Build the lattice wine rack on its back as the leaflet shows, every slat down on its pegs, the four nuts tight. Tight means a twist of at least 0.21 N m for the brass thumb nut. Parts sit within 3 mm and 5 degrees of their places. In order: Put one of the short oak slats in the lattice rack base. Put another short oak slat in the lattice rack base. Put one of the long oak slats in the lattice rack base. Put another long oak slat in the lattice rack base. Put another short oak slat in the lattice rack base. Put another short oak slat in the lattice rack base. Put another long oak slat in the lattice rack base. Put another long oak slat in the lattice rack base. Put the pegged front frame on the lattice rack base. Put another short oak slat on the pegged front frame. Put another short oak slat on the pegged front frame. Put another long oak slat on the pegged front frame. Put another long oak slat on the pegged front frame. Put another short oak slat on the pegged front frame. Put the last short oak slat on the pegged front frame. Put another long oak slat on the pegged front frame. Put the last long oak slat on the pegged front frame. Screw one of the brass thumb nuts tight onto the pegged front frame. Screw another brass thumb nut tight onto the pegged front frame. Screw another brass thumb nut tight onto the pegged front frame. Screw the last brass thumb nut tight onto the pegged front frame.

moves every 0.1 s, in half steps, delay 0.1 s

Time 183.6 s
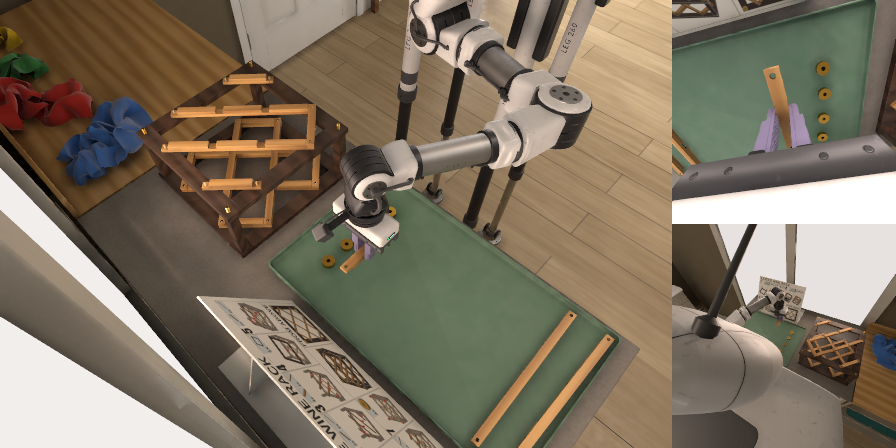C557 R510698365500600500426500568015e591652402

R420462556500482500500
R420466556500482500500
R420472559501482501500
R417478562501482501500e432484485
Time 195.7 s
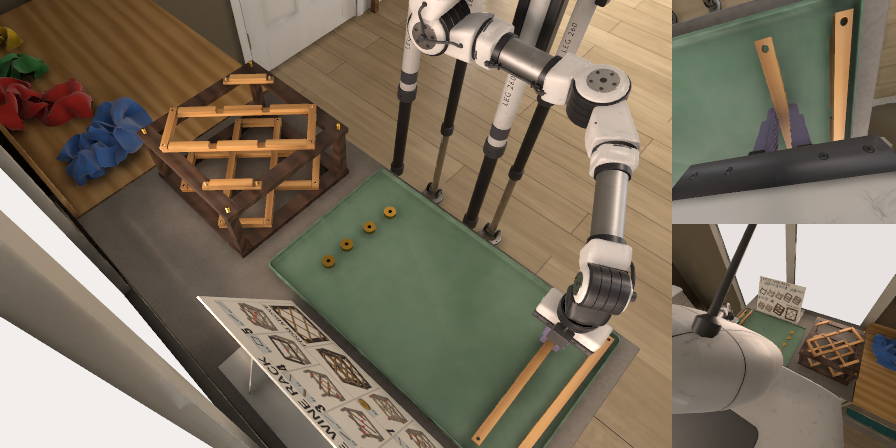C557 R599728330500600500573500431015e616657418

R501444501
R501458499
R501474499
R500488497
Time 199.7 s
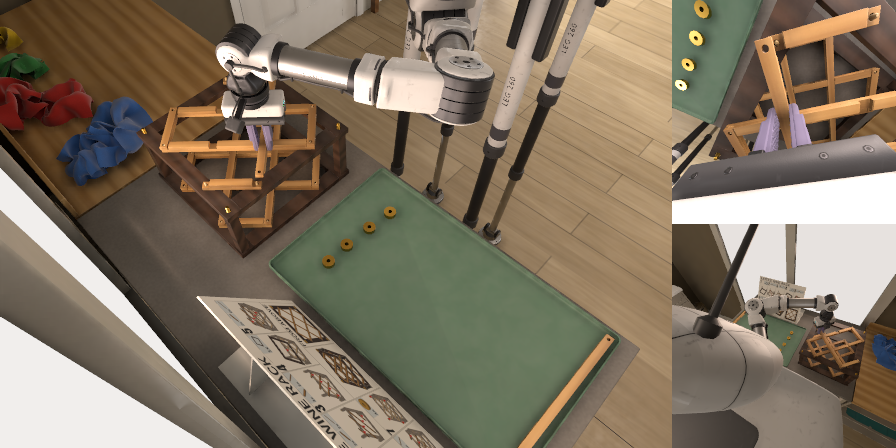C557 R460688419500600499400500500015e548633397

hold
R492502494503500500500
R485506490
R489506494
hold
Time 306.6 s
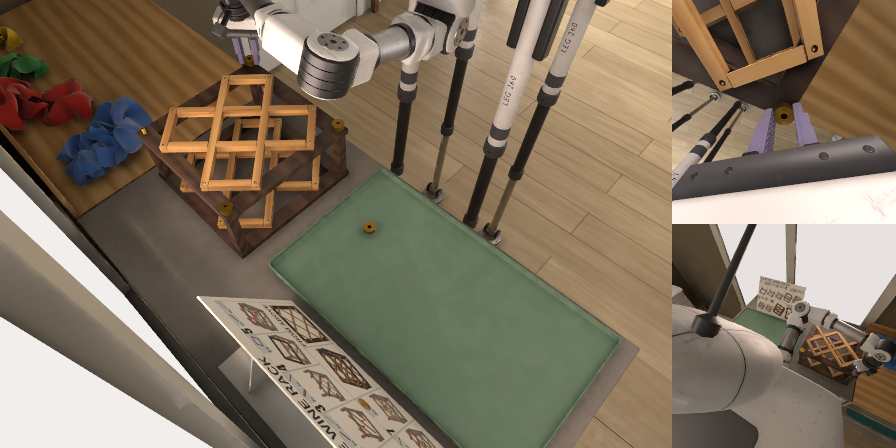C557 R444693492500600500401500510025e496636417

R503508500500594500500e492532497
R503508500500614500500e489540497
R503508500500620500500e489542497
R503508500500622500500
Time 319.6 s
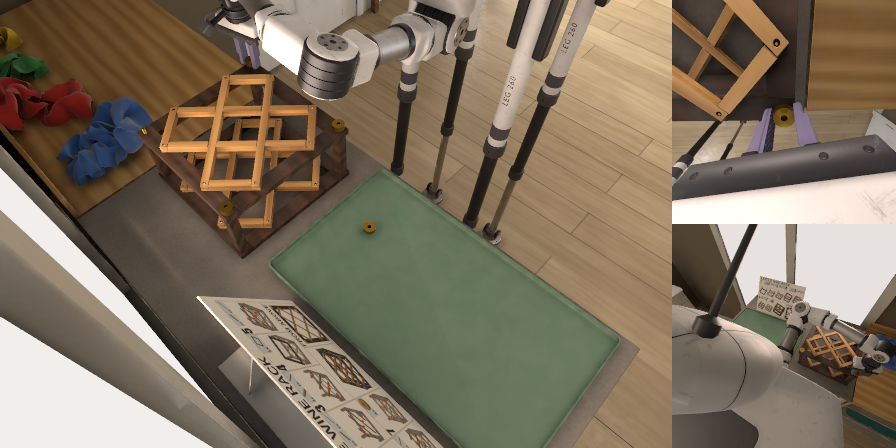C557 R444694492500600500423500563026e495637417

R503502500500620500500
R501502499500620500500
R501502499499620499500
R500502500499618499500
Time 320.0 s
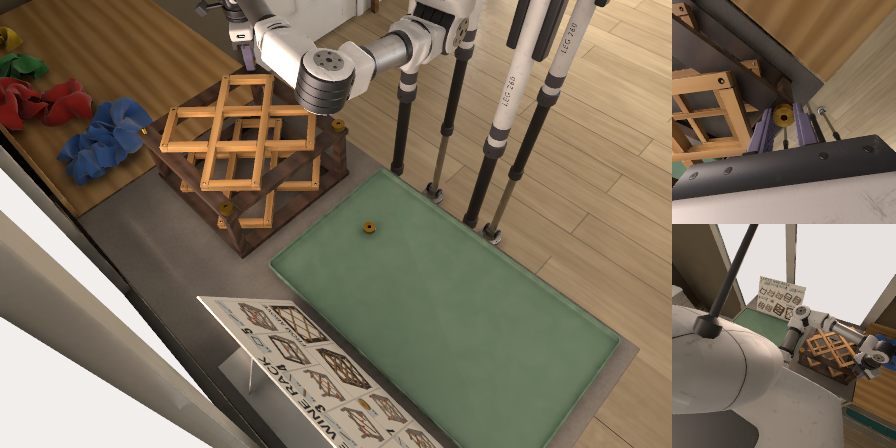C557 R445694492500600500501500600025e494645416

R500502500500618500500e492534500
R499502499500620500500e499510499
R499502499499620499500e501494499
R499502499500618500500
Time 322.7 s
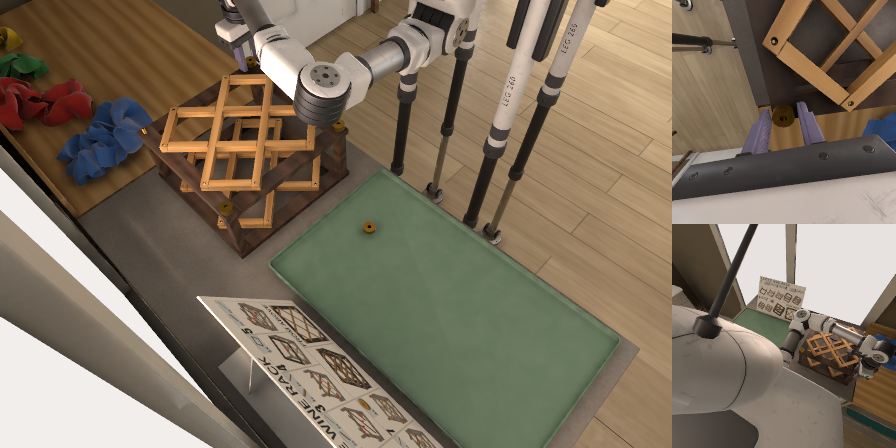C557 R444695492500600500442500419035e492650416

R501500501500382500500
R500500500500380500500
R500498500500380500500
R500498500500382500500
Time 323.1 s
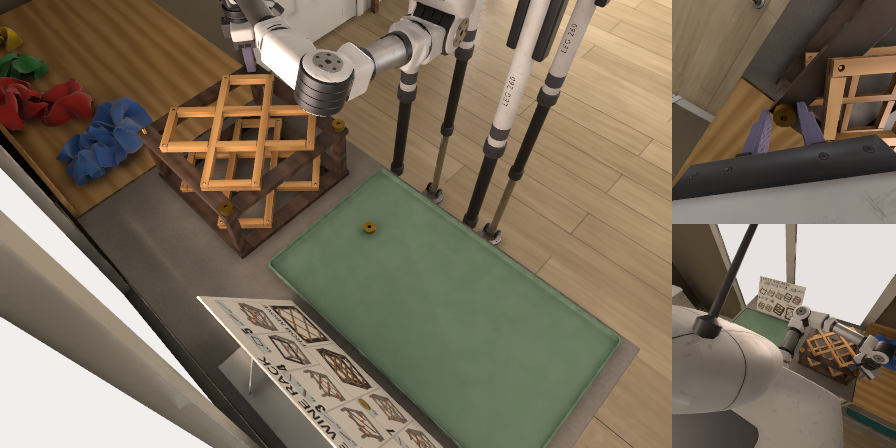C557 R445695492500600499526499404035e494644417

R500498500500382500500
R500500500500382500500
R500500500501380501500
R500500500501380501500e506486500
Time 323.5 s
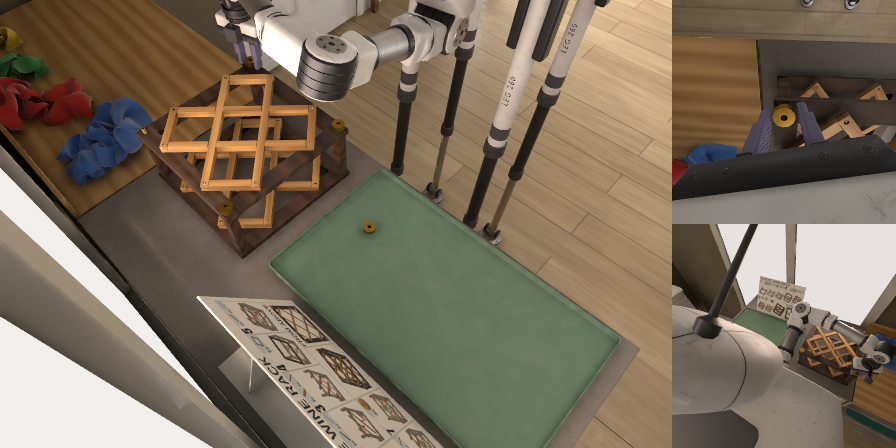C557 R445694492501600499592499460035e495637418

R500498500500382500500e500494503
R500500500500382500500e503488503
R500500500500382500500e500502500
R500500500500382500500
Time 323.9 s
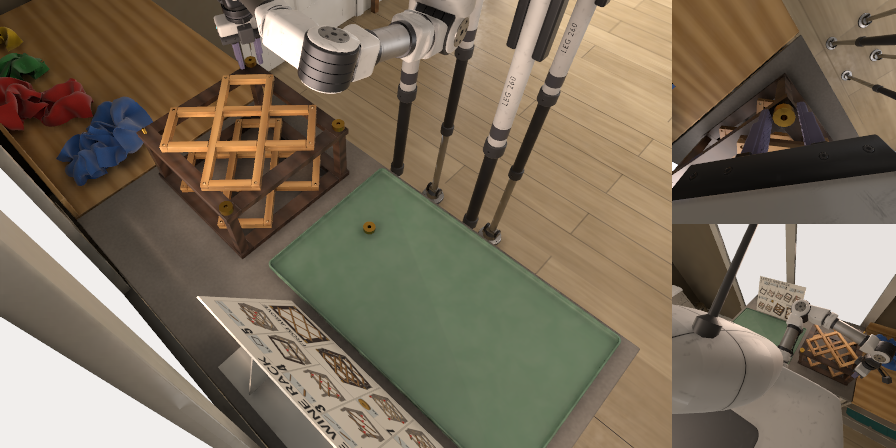C557 R445694492500600500588500547035e496633418

R500500500500380500500e499506499
R500500500499380501500e500504497
R500502500500382500500e499504499
R500500500500382500500e501500499
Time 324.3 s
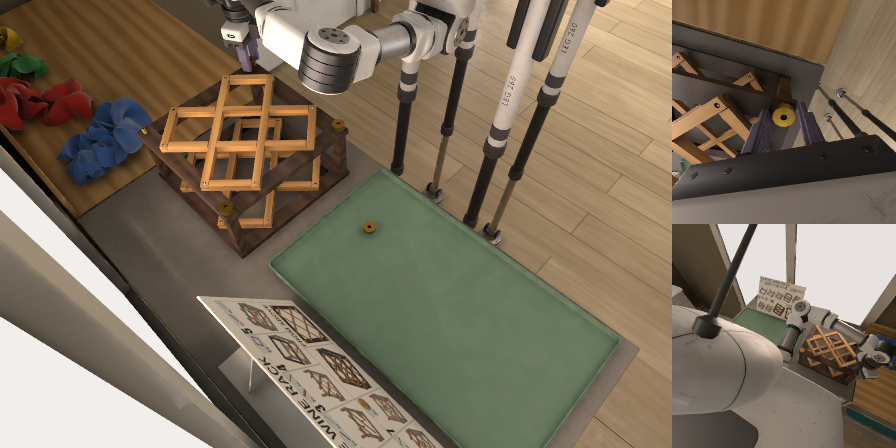C557 R445694492500600500518500598035e496634418

R500498500500380500500e503496500
R500498500499380501500e499506499
R500500500499382501500
R500500500500382500500e500504497
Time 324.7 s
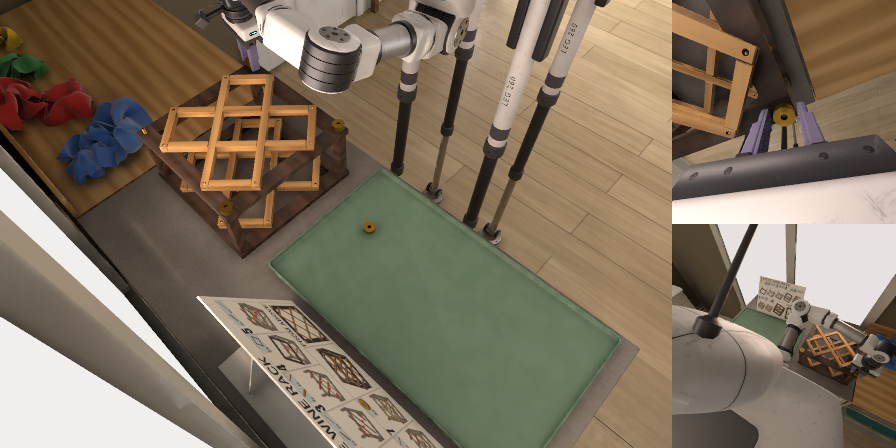C557 R444694492500600500434500575035e496634418

R500498500500390500465
R500500500500430500500e501496501
hold
hold
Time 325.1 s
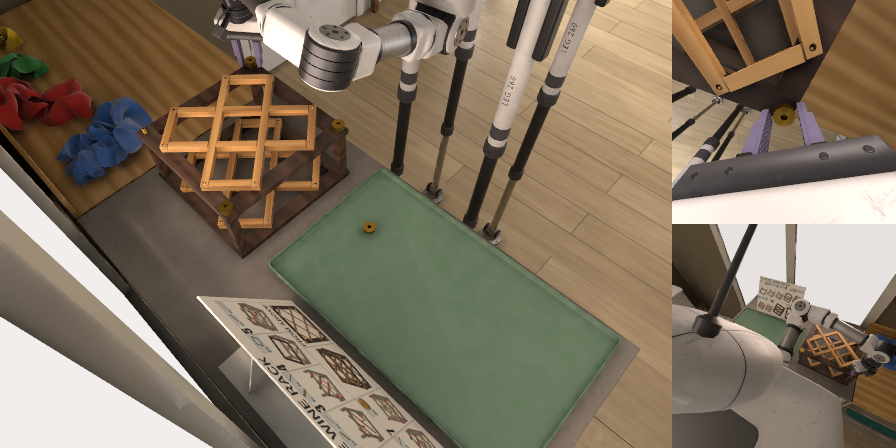C557 R445694492500600500401500511028e497633418

R500500500500508500500
R500502500500550500500
R500502500500594500500
R500502500500616500500
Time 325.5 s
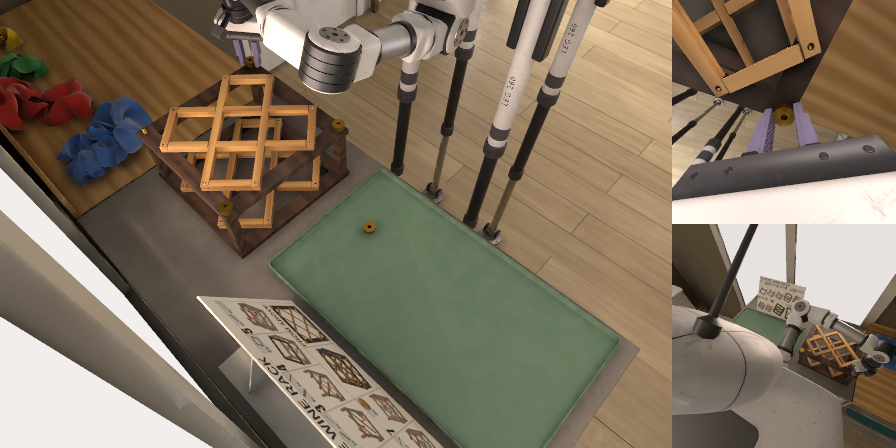C557 R444694492500600500403500525026e496635418

R501502499500620500500
R501502499500620500500e490538496
R501502499500618500500
R501502499499618499500
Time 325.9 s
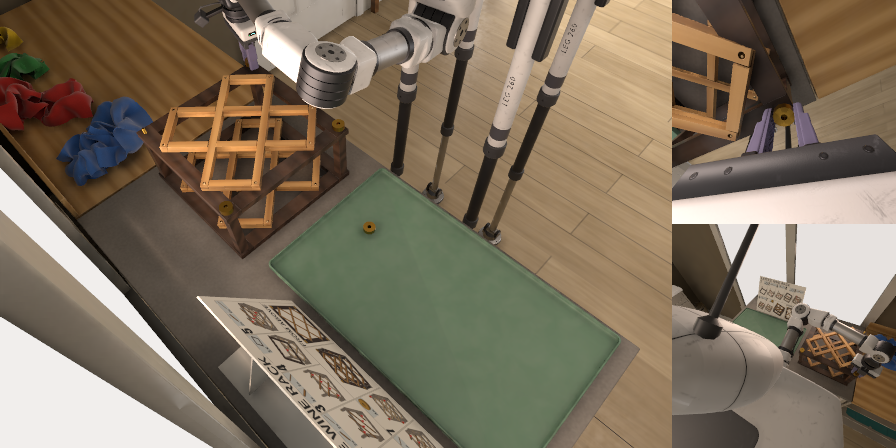C557 R444694492500600500458500591026e495642417

R500502500499620499500
R501502499499620499500
R501502499500618500500
R501502499500618500500e500502500
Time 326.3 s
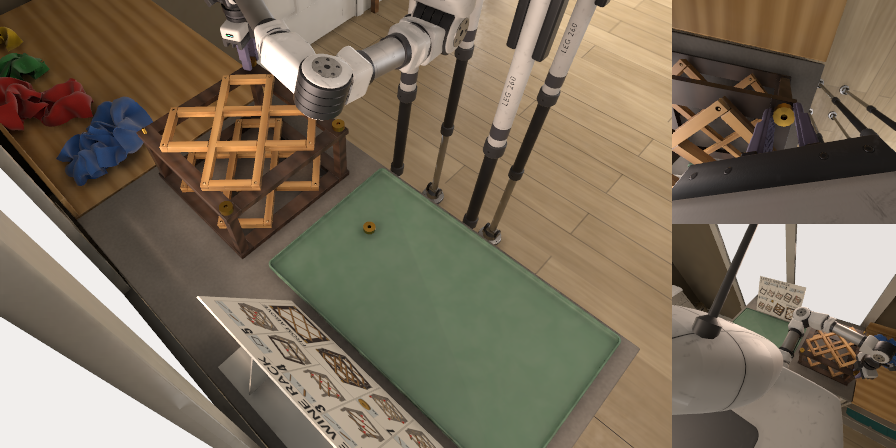C557 R445694492500600500545500589026e493648416

R501502499499620499500
R501502499499620499500
R501502499500618500500e501502499
R501502499501618499500e503490500
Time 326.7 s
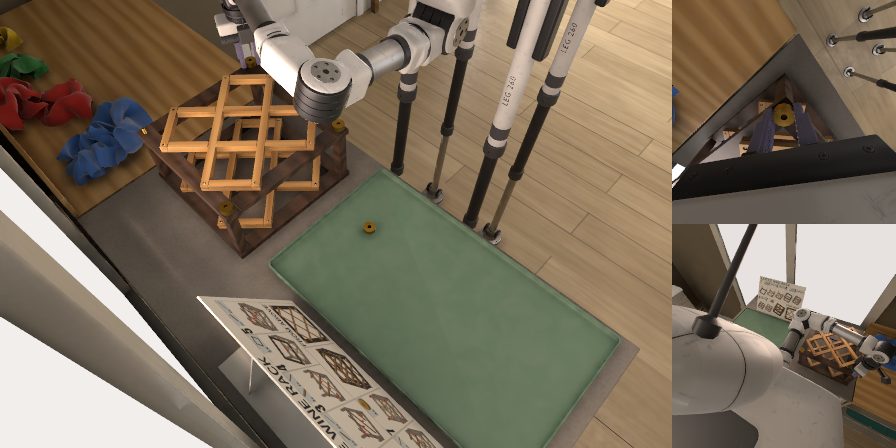C557 R445694492500600500598500521026e492650416

R501502499499620499500
R500502500499620499500
R500502500499618499500e501488501
R501502499500618500500
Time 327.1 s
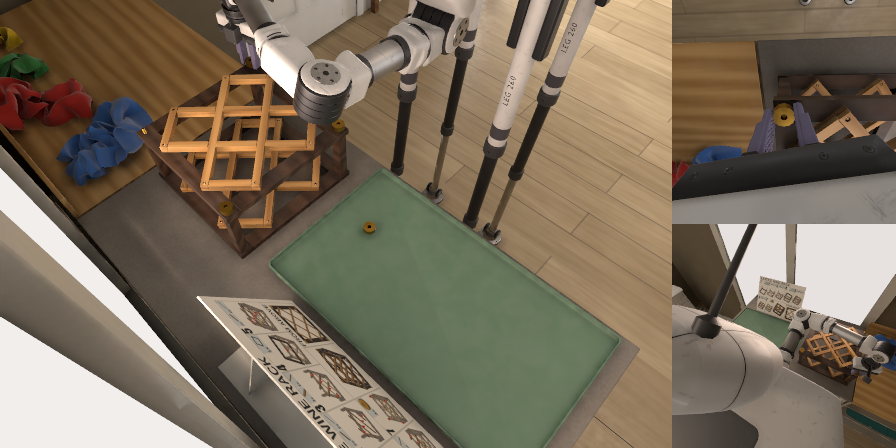C557 R445694492500600500577500437026e492651416

R501502499500620500500
R501502499499620499500e499508499
R501502499499618499500e501488501
R500502500499618499500
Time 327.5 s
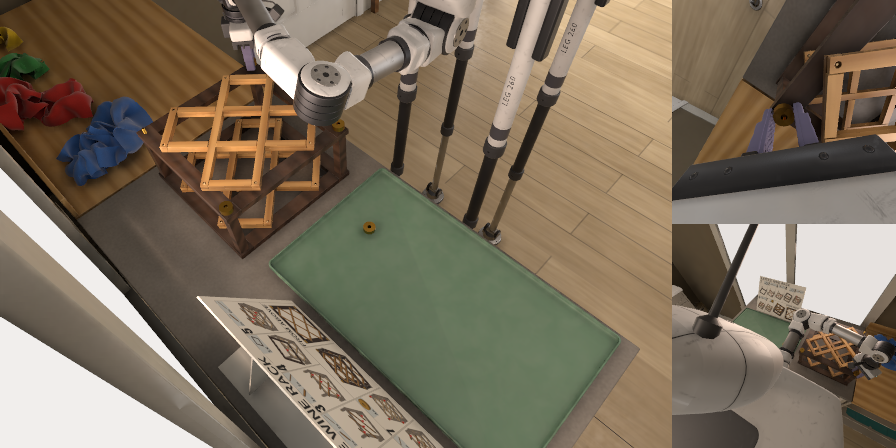C557 R445694492500600500499500400026e492650416

R500502500500612500514
R500502500500570500509
R500502500500524500500
hold
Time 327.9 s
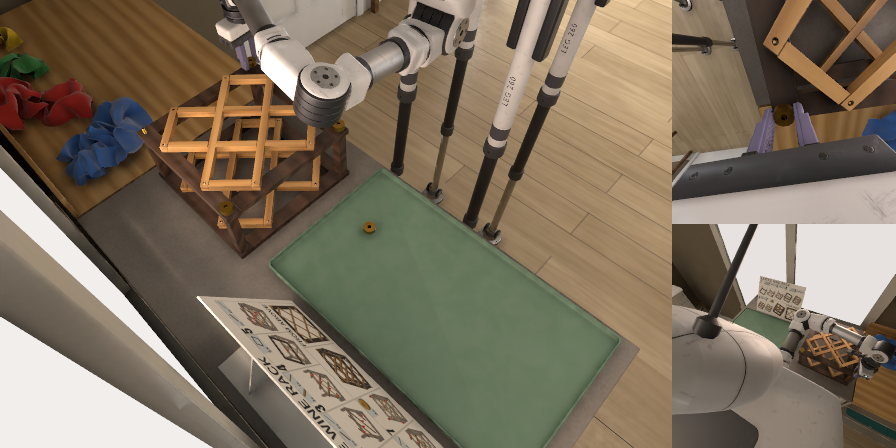C557 R445694492500600500432500427026e492652416

R500502500500500500500
hold
hold
hold
R500500500500450500500
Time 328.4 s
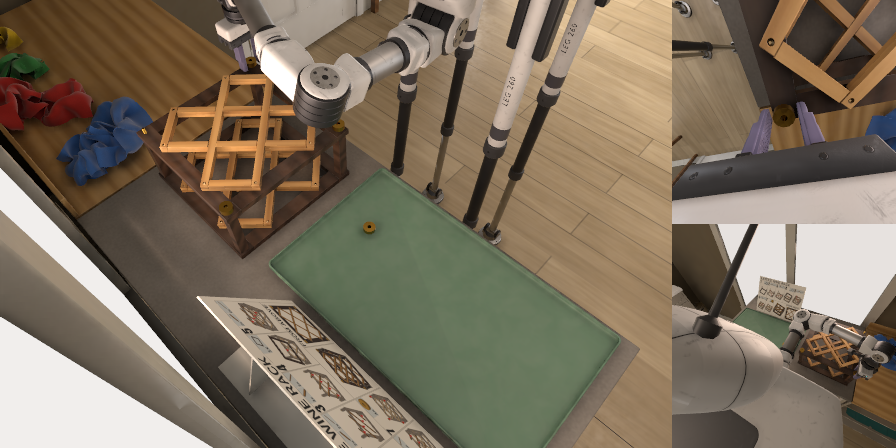C557 R445695492500600500430500428035e492652416

R500500500500400500500
R500498500500382500500
R500500500500382500500
R500500500500380500500
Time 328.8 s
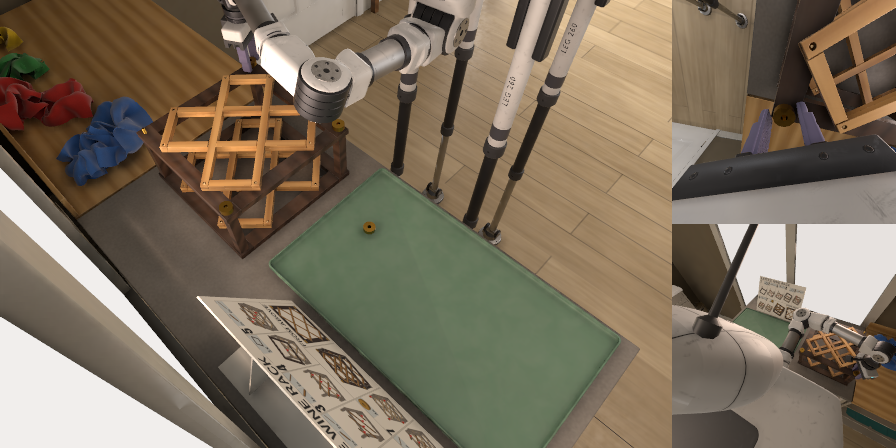C557 R445695492500600500482500402035e493648416

R500500500500380500500
R500500500500382500500
R499498499500382500500
R500498500500380500500
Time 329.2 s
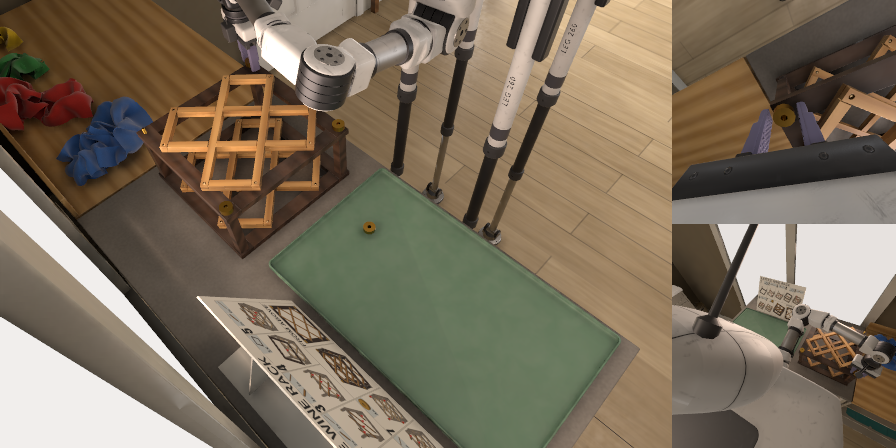C557 R445695492500600499565499424035e494641417

R500500500500380500500
R500500500501382501500
R500500500501382501500e504494499
R500500500500382500500
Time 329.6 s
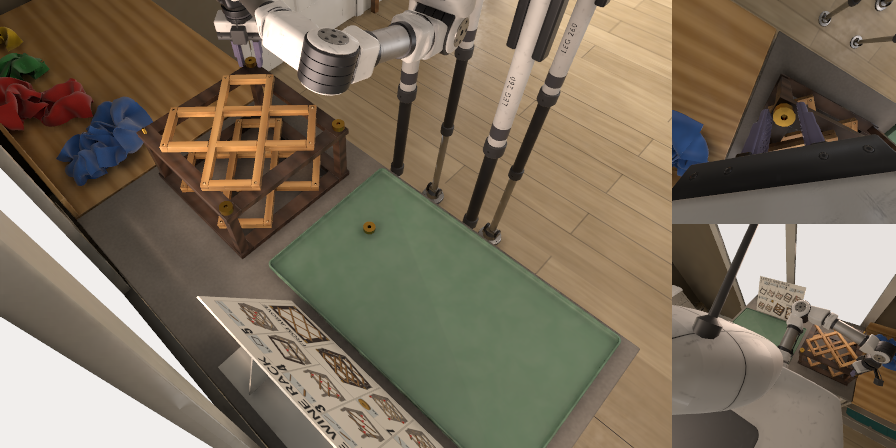C557 R444694492500600500600500504035e497634418

R499500501500382500500e497504500
R500498500500380500500e500502500
R500500500500380500500e499506499
R500500500500382500500e500502500
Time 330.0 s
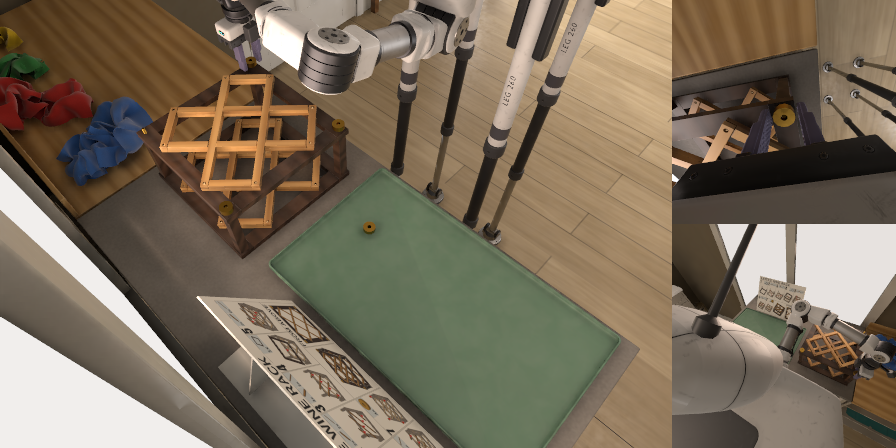C557 R445694492500600500559500581035e496634418

R501500501500382500500e501496501
R500498500500380500500e500500500
R500498500499380501500e501494501
R500500500499382501500e499506499
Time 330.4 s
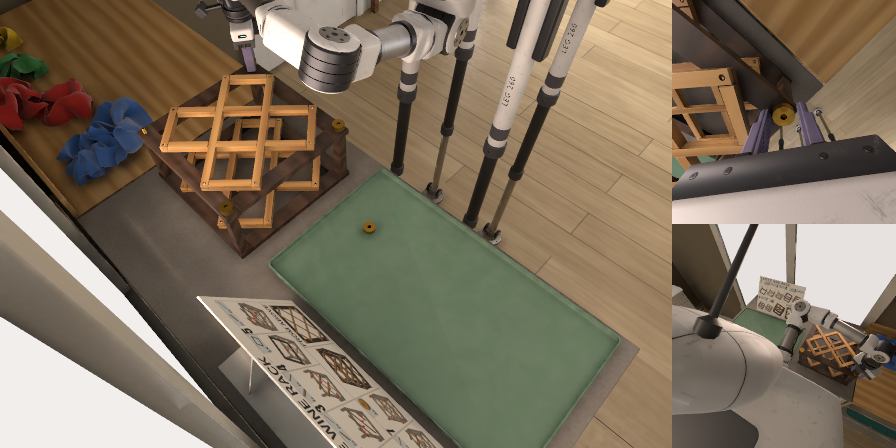C557 R445694492500600500473500596035e497634418

R500500500500382500500
R500500500500382500500e499504499
R500498500500388500465e497508497
R500500500500430500500
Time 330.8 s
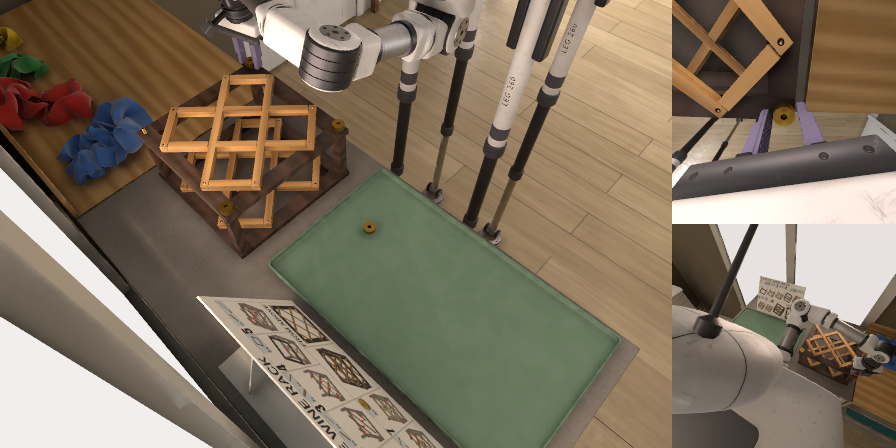C557 R444694492500600500408500540035e497634418

R500500500500476500500
hold
R500500500
hold
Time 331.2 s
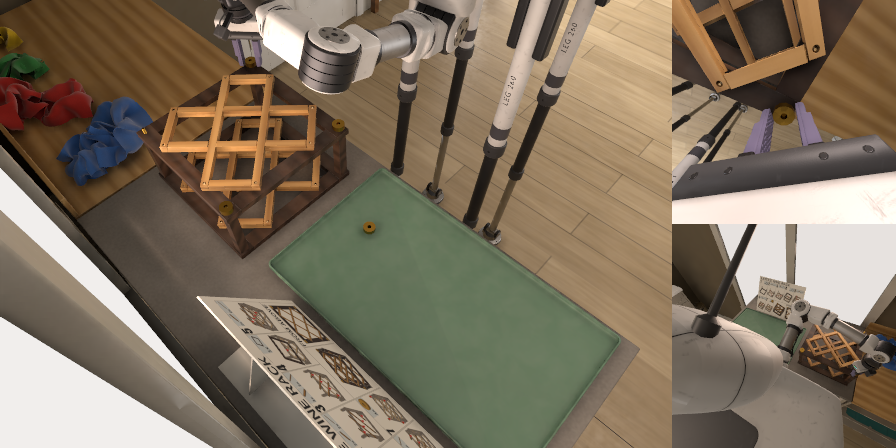C557 R445694492500600500400500510027e496634418

R500500500500508500500
R500502500500546500500
R500502500500588500500
R501504499500608500500
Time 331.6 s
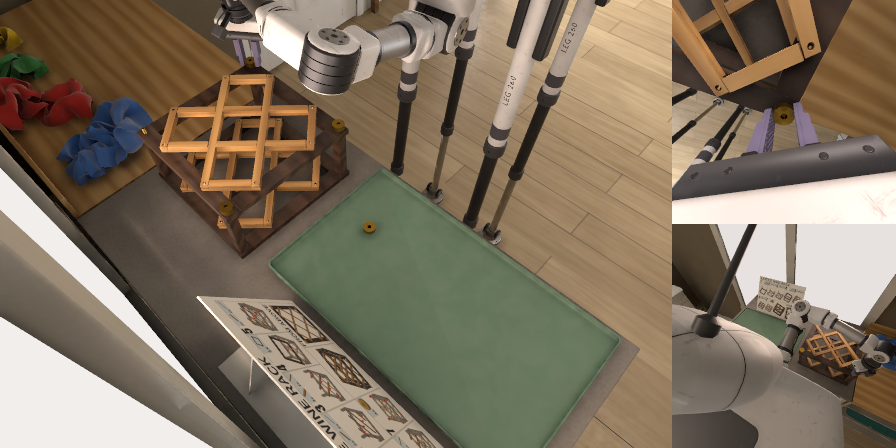C557 R445694492500600500403500524026e496635418

R500504497500610500500e490538496
R499504499500610500500
R500504500500612500500
R500504500499612499500
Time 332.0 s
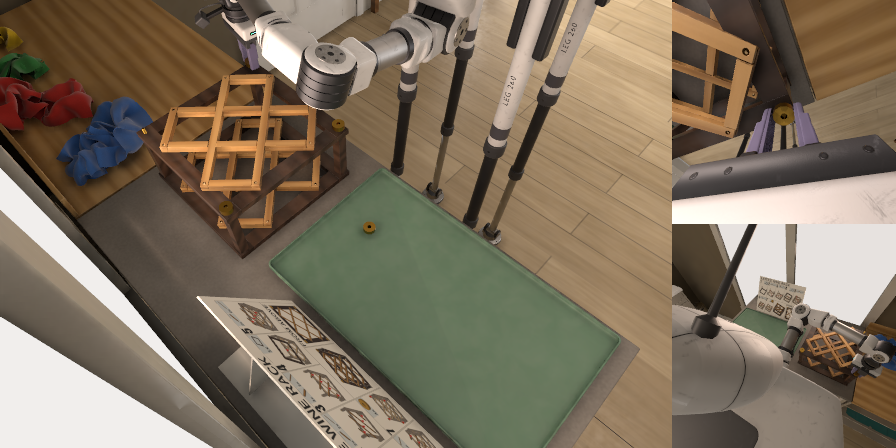C557 R445694492500600500451500587026e494642417

R499504499499610499500
R499504499500610500500e492534500
R500504500500612500500
R500504500500612500500e499504501
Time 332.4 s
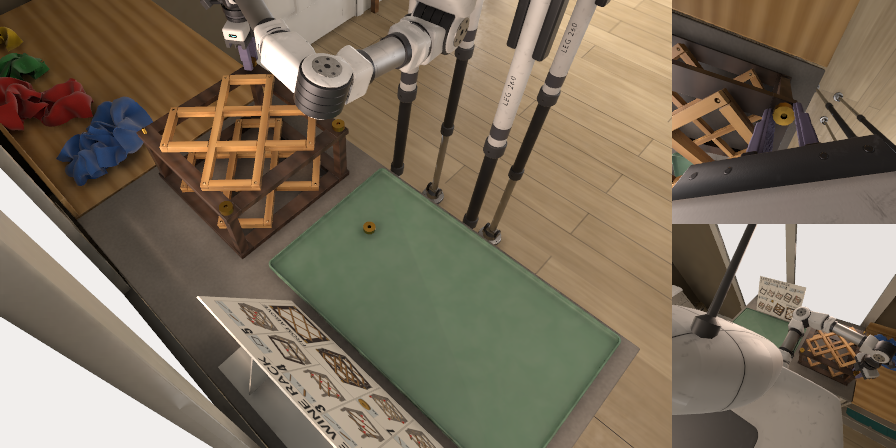C557 R445694492500600500532500595026e493648416

R500504500500612500500e503490500
R500504500500612500500
R499504499500610500500
R500504500500610500500e501492501
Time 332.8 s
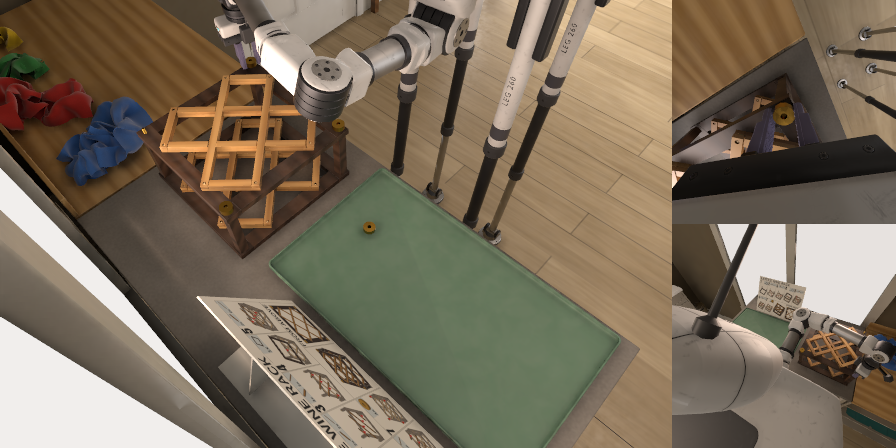C557 R445694492500600500592500539026e493649416

R500504500500612500500
R500504500500612500500
R500504500499610499500e497508500
R500504500499612499500e503484500
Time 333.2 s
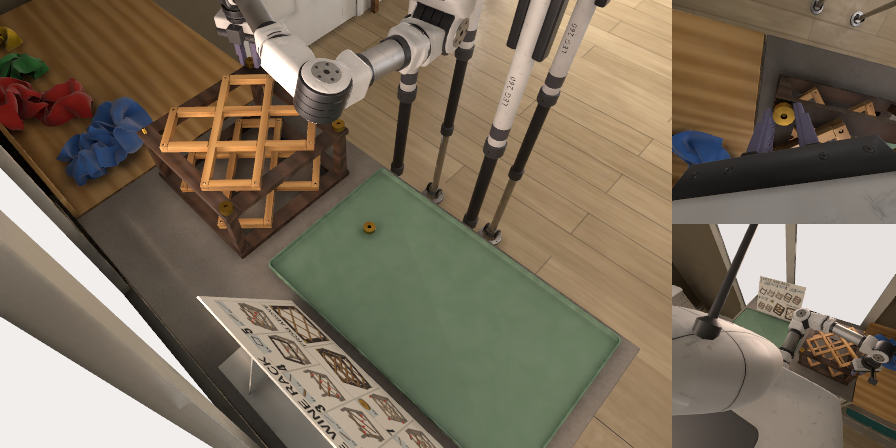C557 R445694492500600500591500458026e492650416

R500504500500612500500
R500502500500614500500
R500502500500606500500
R500502500499566499500
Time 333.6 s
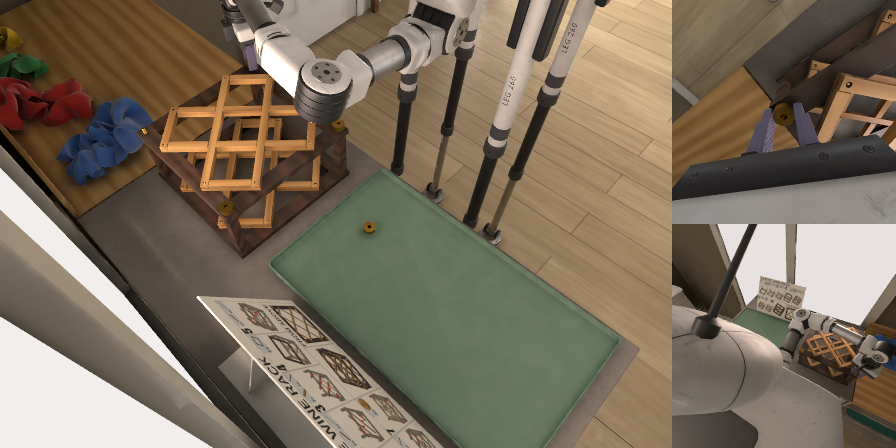C557 R445694492500600500530500405026e492650416

hold
R500502500500506500500
hold
hold
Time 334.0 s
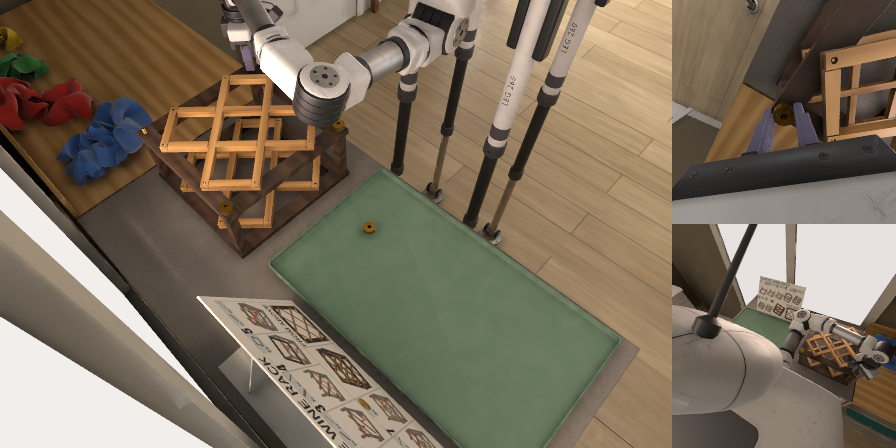C557 R444694492500600500502500400026e492651417

R500502500500532500500e507474499
R500500500500560500500
R501500499500570500500
R500500500500572500500
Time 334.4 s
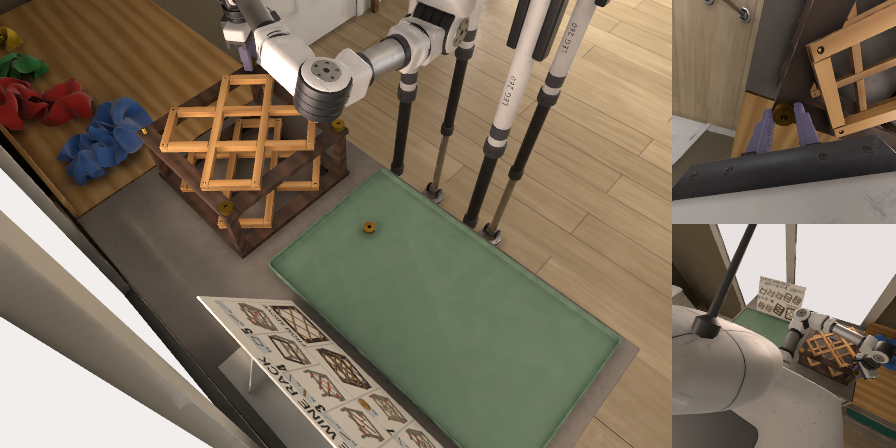C557 R445695492500600500475500403028e493649416

R500500500500570500500
R500500500500564500500
R500500500500542500500
hold
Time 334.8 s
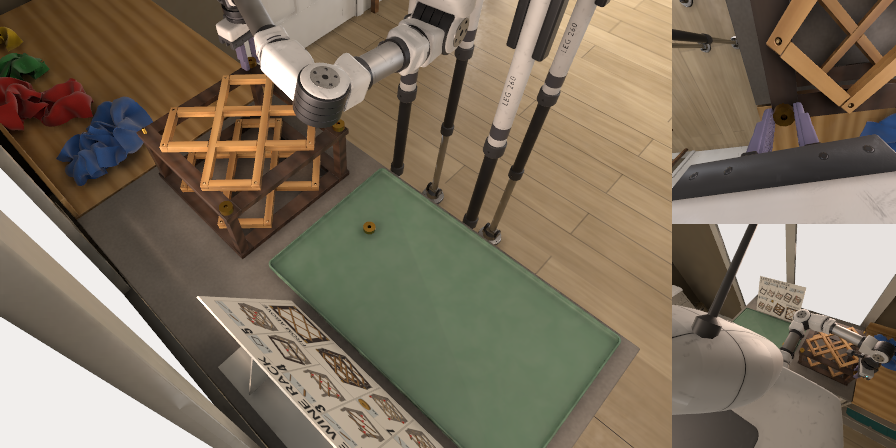C557 R445694492500600500433500425027e492652416

hold
hold
R500500500500502500514
hold
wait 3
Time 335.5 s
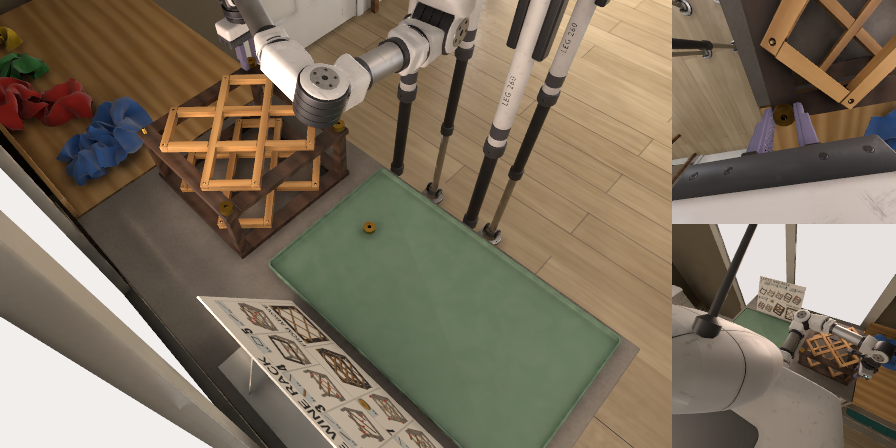C557 R445694492500600500431500428028e492652416

hold
R501482499500498500500
R504448493500494500500
R513428482500476500500e524446490
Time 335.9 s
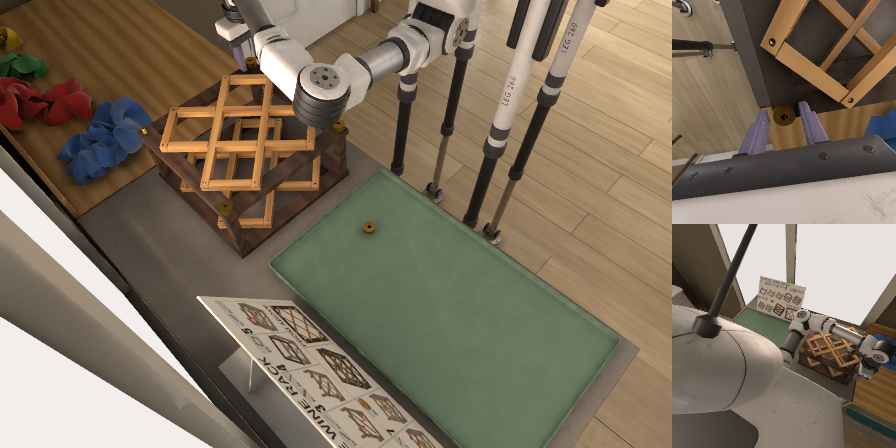C557 R445693492500600500431500428040e492651416

R526430463500444500500e552418479
R539444448500422500500e574420469
R549460438500416500500
R551474433500416500497
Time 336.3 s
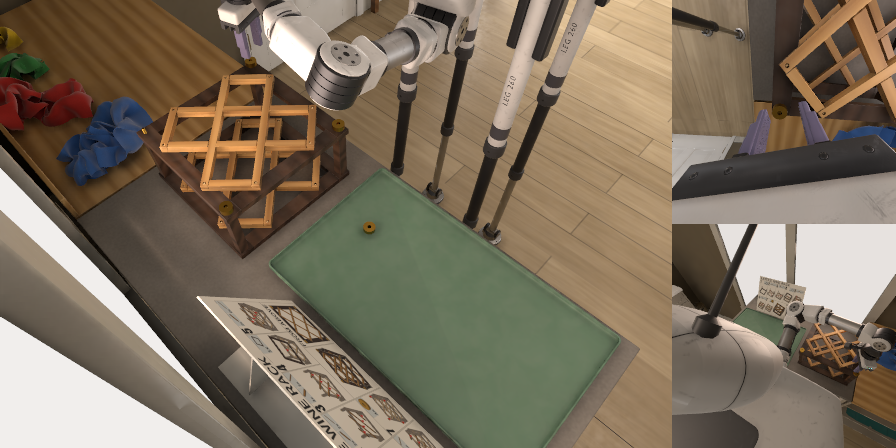C557 R450679484499600500462500408040e502637412

R552486430501416499500
R554492430501416499500
R556496428499416499500
R557500427499418499500
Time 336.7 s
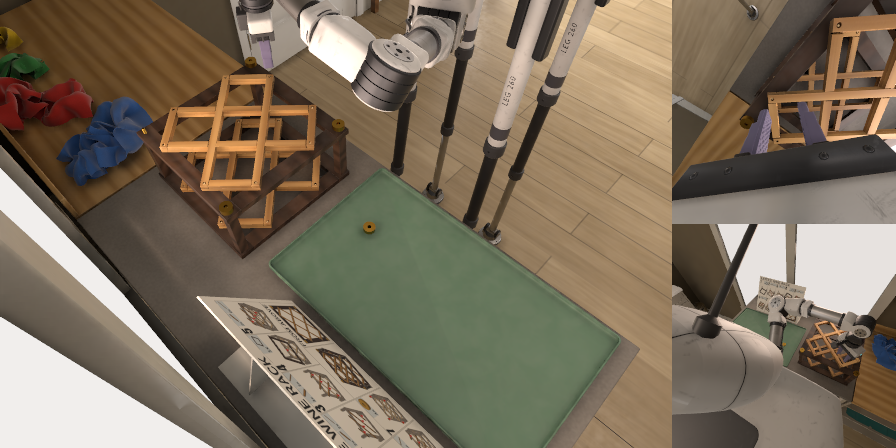C557 R461675469499600500525500403037e522631404

R557504427501418499500e609482485
R553508425500416500500
R552510427499416499500e592512488
R550514428500416500500e585526489
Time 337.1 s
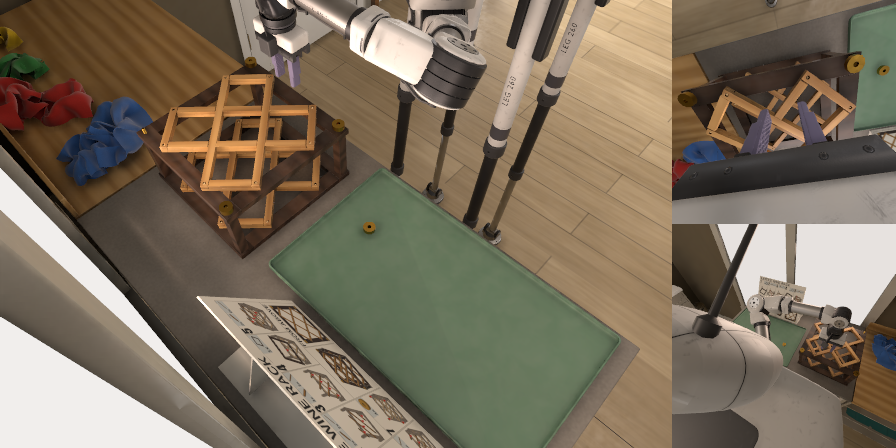C557 R473676453500600500577500437037e546627400

R550520428500416500500e593510501
R553522428500416500500
R553522428500416500500
R553524428500418500500
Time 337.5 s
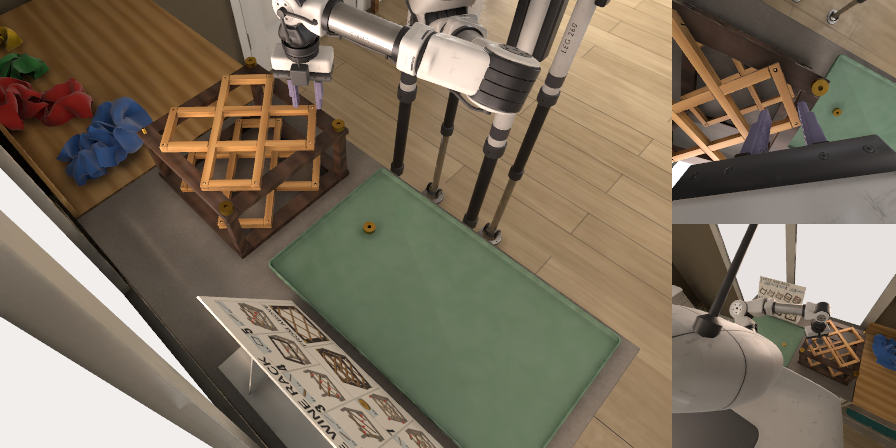C557 R484679437500600500600500495037e566630400

R553528431500418500500e576522515
R551532433500416497500e571528512
R549534433499416499500e563512522
R547536434500416500500
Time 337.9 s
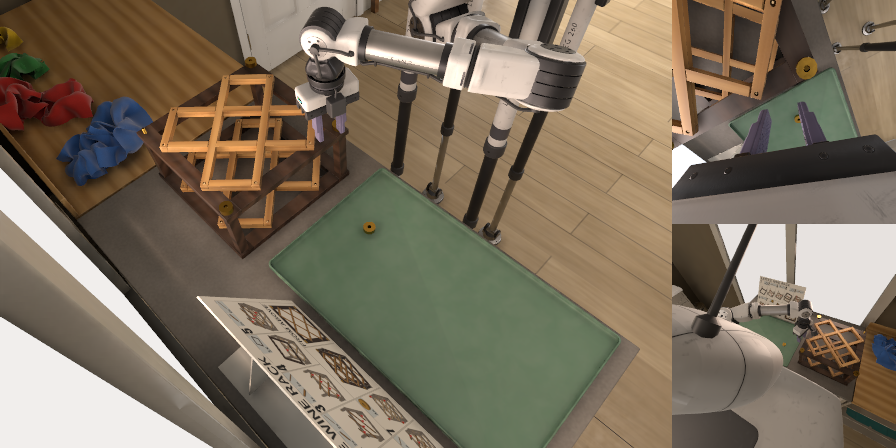C557 R496686422500600500583500556037e584633403

R547540437500416500500
R546548438500416500500
R543554444500418500500
R539560448497418500500
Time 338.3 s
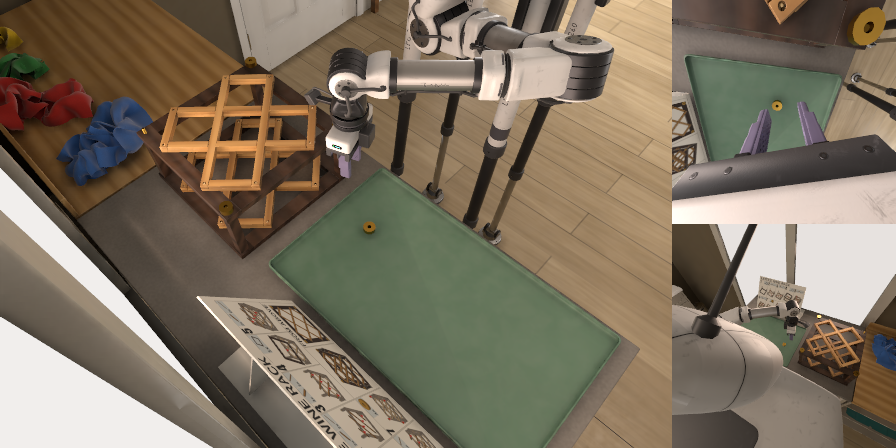C557 R506695408500600501533499594037e596634409

R537566452497420500500
R530576462500438500500
R520586478500470500500
R510582490
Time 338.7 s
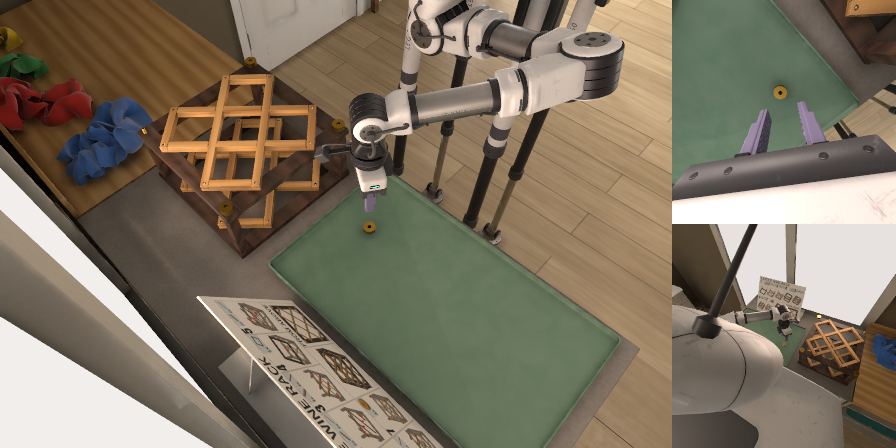C557 R514710398500600501478500597037e602636412

R503564497
R500540500
R500518500
hold
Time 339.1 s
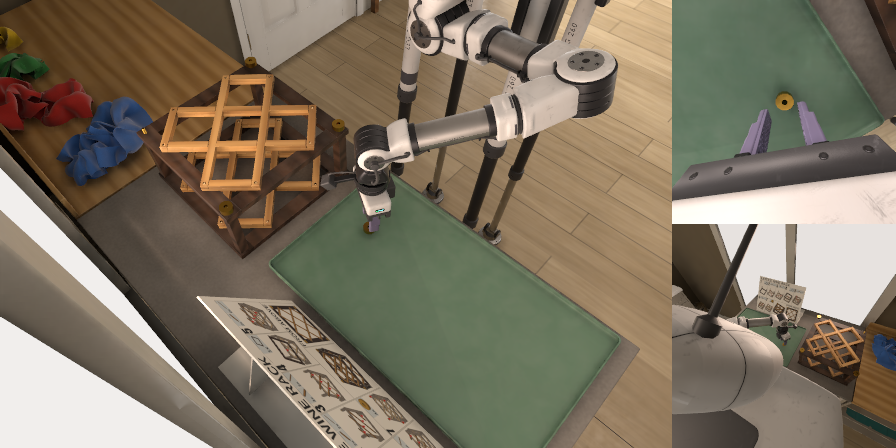C557 R515724396500600500475500597037e602643409

hold
hold
R496510501
R493520501
R493528499
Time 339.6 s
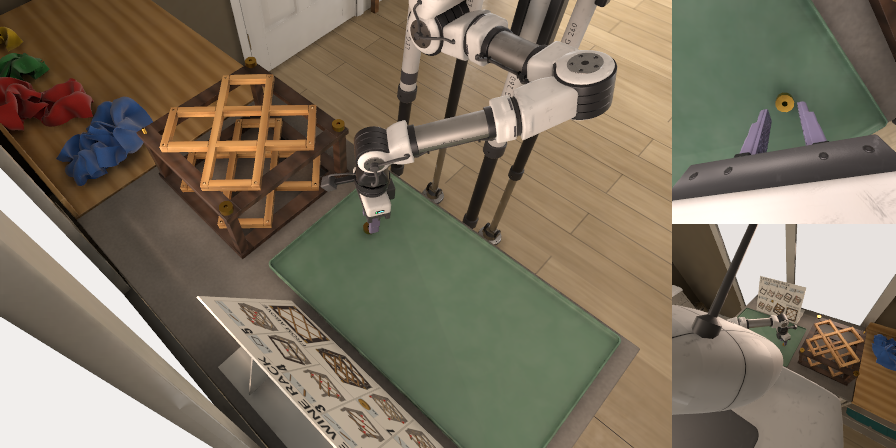C557 R515725396500600500475500597037e601643409

R496530499
R497528500
R500522500
R500512500
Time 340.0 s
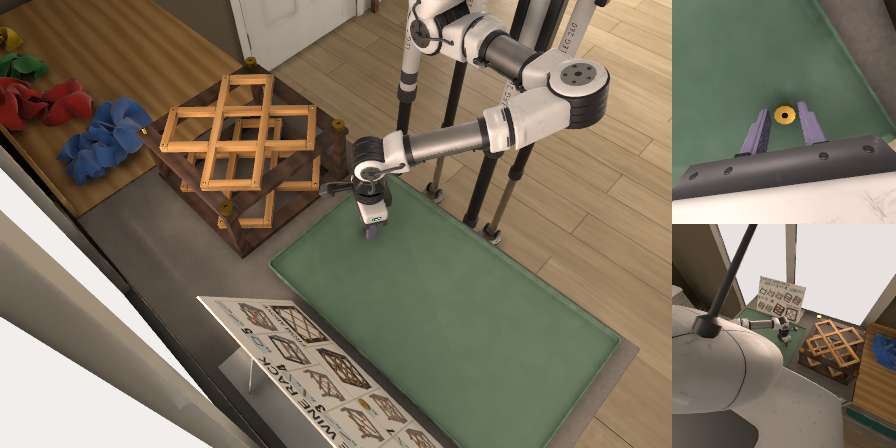C557 R514731396500600500475500597037e600647407

hold
hold
R500500500500500500463
hold
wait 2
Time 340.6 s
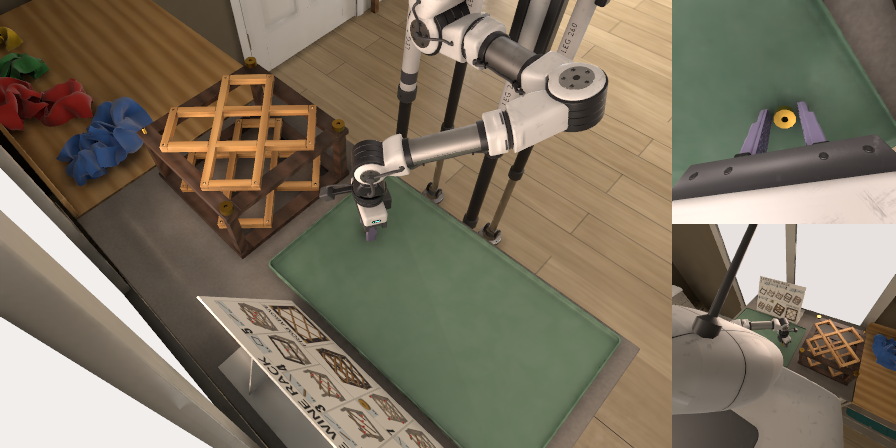C557 R514733396500600500475500597037e599647407

hold
hold
R500498500
R500490500
R500478500
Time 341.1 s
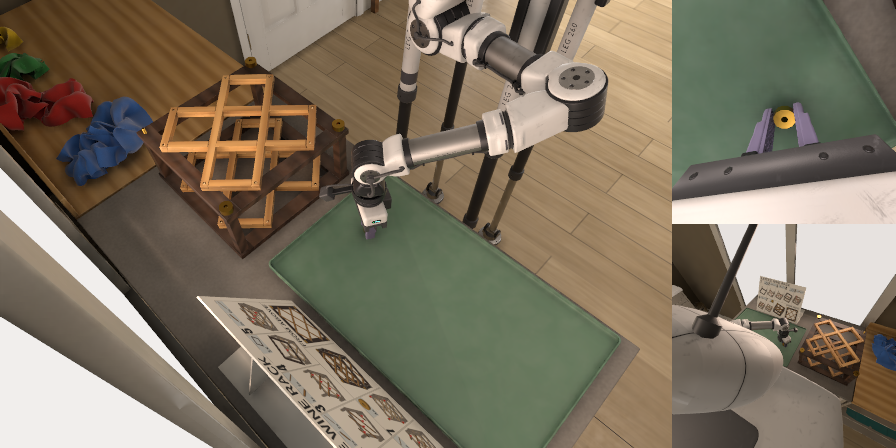C557 R514733396500600500475500597026e599647407

R500460500
R500444500
R500444500
R500454500
